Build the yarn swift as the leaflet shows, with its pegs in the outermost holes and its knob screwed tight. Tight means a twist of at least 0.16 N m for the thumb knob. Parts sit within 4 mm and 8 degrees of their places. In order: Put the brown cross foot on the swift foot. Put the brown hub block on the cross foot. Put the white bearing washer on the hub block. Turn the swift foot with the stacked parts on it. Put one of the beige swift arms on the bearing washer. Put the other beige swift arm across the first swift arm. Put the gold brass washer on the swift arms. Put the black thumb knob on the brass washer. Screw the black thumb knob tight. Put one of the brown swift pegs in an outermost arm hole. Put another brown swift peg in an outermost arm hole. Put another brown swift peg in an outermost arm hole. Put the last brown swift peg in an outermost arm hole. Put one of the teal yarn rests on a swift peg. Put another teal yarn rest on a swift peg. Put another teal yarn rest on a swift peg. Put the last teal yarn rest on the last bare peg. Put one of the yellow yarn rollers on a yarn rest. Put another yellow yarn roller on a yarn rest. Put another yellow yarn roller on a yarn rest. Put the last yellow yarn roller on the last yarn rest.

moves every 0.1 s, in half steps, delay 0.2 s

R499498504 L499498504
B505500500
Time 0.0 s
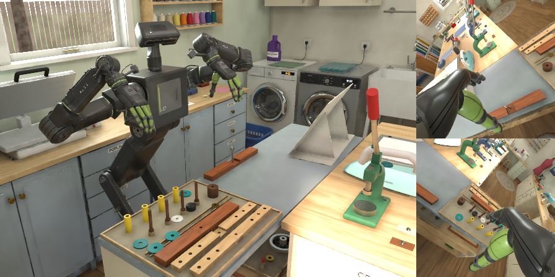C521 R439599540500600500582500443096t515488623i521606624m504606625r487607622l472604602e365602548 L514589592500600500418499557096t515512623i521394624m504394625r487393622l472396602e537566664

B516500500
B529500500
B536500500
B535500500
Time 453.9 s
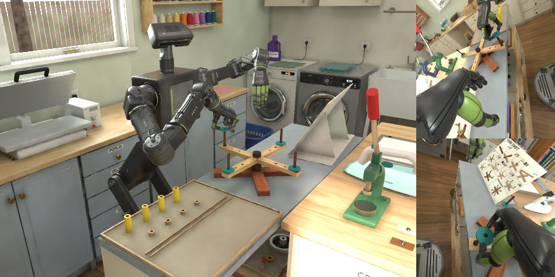C521 R514628603494598517595500531023t517521606i516573608m506545564r490542557l478541552e455619533 L555613668499600500512500599072t515497624i521410625m504410626r488409621l472407608e536592756

R498502500
R496502501
R496502501
R496502499
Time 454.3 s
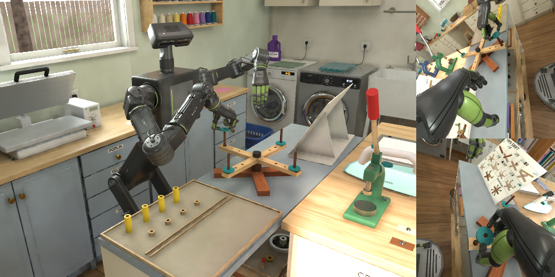C521 R514628603494598517595500531023t517521606i516573608m506545564r490542557l478541552e455619533 L555613668499600500512500599072t515497624i521410625m504410626r488409621l472407608e536592756

R498502498
R498502498
hold
R496502499
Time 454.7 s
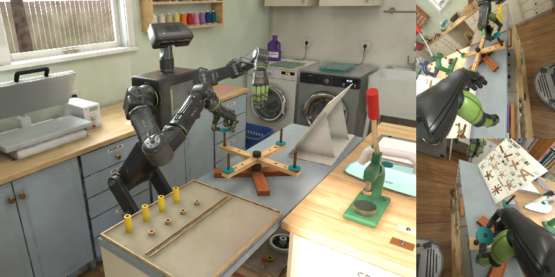C521 R514629603494598517595500531023t517521606i516573608m506545564r490542557l478541552e455619533 L555613668499600500512500599072t515497624i521410625m504410626r488409621l472407608e536592756

R496502499
R498504498
R498506498
R496508499
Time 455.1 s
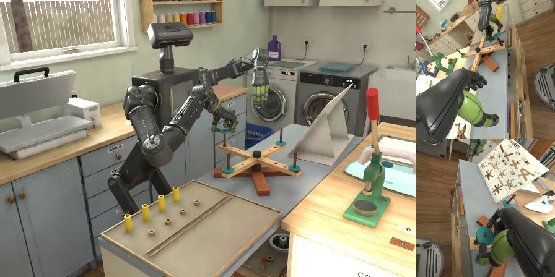C521 R514630603494598517595500531023t517521606i516573608m506545564r490542557l478541552e454620533 L555613668499600500512500599072t515497624i521410625m504410626r488409621l472407608e536592756

R496510501
R496510501
R496510501
R498510498
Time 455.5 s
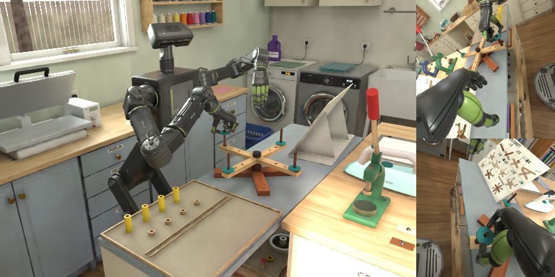C521 R514632603494598517595500531023t517521606i516573608m506545564r490542557l478541552e453621533 L555613668499600500512500599072t515497624i521410625m504410626r488409621l472407608e536592756

R498510498
R496508499
R496508501
R496510501
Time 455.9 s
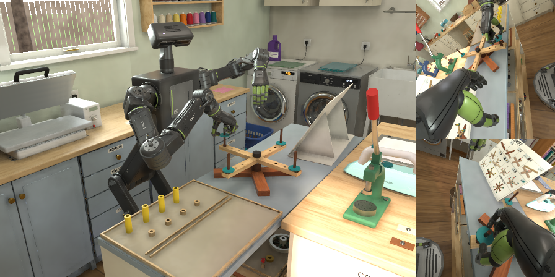C521 R514635603494598517595500531023t517521606i516573608m506545564r490542557l478541552e452623533 L555613668499600500512500599072t515497624i521410625m504410626r488409621l472407608e536592756

R498510498
R498508498
R496510499
R496510499
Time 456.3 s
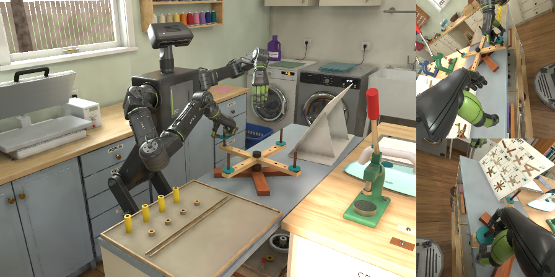C521 R514637603494598517595500531023t517521606i516573608m506545564r490542557l478541552e451624533 L555613668499600500512500599072t515497624i521410625m504410626r488409621l472407608e536592756

R498510500t499503499i501494498
R498510500
R498510500
R498510498
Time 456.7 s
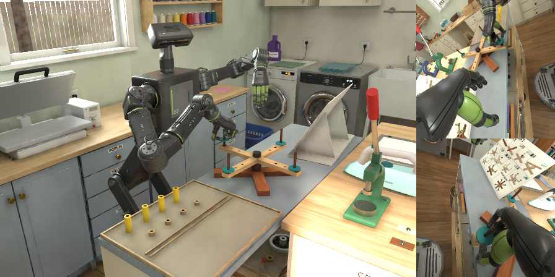C521 R514640603494598517595500531023t517521606i516573608m506545564r490542557l478541552e450626534 L555613668499600500512500599072t515497624i521410625m504410626r488409621l472407608e536592756

R498510498
R498506498
hold
hold
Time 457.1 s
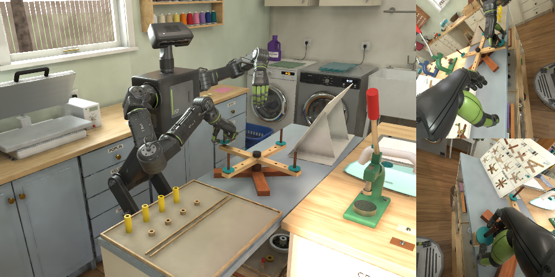C521 R514642603494598517595500531023t516521606i517573608m506545564r490542557l478541552e449627534 L555613668499600500512500599072t515497624i521410625m504410626r488409621l472407608e536592756

Ri501496498
Rt500501500i500499500
Rt500499500i500501500
Rt499497500i500503500
Rt499494501i499506500
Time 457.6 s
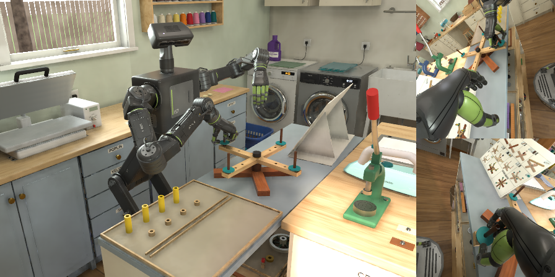C521 R514643603494598517595500531023t516521606i517573608m506545564r490542557l478541552e449627534 L555613668499600500512500599072t515497624i521410625m504410626r488409621l472407608e536592756

Rt500496501m500499504r500500502l500498502
Rm500500506r501497504l501498503
Rm500500506r500499506l500499502
Ri500500499m500500505l501499505
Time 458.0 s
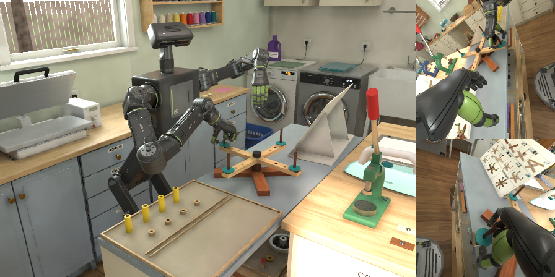C521 R514643603494598517595500531030t515516607i516578608m506544565r490542558l478541552e449627534 L555613668499600500512500599072t515497624i521410625m504410626r488409621l472407608e536592756

Rm500499504r500501503
Rr500500502
Rm500500502r500500502l500500502
Rm500500501
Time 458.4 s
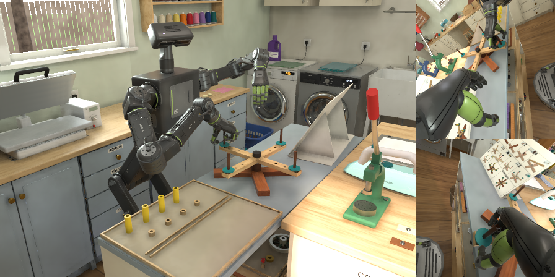C521 R514643603494598517595500531031t516515607i516579607m506544572r490541564l479539558e449627534 L555613668499600500512500599072t515497624i521410625m504410626r488409621l472407608e536592756

Rr500500501
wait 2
R496492501
R496482499
R498466498
R500454498
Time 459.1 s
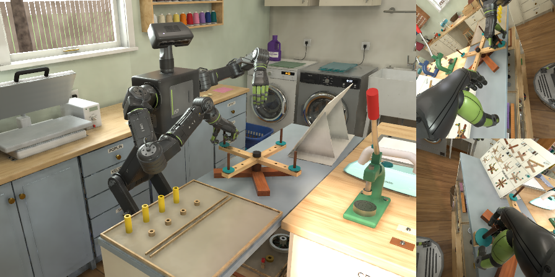C521 R514642603494598517595500531030t516515607i516579607m506544574r490541566l479539560e449627534 L555613668499600500512500599072t515497624i521410625m504410626r488409621l472407608e536592756

R498440498
R498430498
R492430489
R484440474498502500500
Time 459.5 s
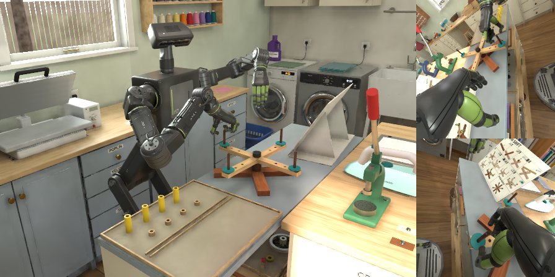C521 R514631603494598517595500531030t516515607i516579607m506544574r490541566l479539560e453622533 L555613668499600500512500599072t515497624i521410625m504410626r488409621l472407608e536592756

R471468454498506498500
R462494439496508499500
R459508433496506499500
R459510431496506501500
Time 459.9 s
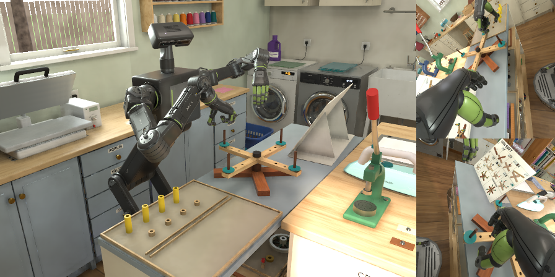C521 R511621597495599516596500529030t516515607i516579607m506544574r490541566l479539560e452614530 L555613668499600500512500599072t515497624i521410625m504410626r488409621l472407608e536592756

R459510431496508501500
R459510433496508499500
R459512433496506499500
R459512433494506501500
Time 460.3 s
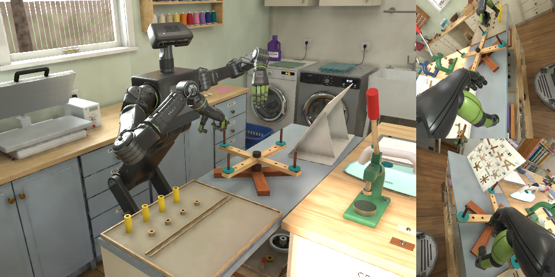C521 R502623580497599513597500523030t516515607i516579607m506544574r490541566l479539560e432614526 L555613668499600500512500599072t515497624i521410625m504410626r488409621l472407608e536592756

R461510433494508501500
R463508431496508499500
R463508431496508499500
R461508433496508501500
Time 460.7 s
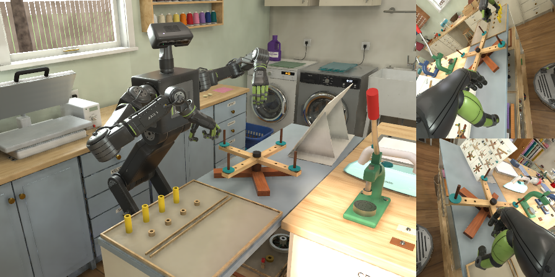C521 R493626565498599510598501517030t516515607i516579607m506544574r490541566l479539560e412611526 L555613668499600500512500599072t515497624i521410625m504410626r488409621l472407608e536593756

R461510433496506501500
R463512433496506499500
R463512433494508499500
R463510433494508499500
